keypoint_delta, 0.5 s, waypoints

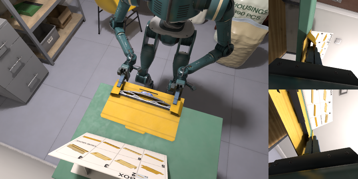R -122 840 500, -34 0 -94, 2 -100 -1, 1. L 189 845 388, -34 0 -94, -2 -100 1, 1. Base. Camera 871, -3 87 49, 100 4 0

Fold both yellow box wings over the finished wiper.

R497501501499495499500504499 L498505501499504500501495499 B500500500
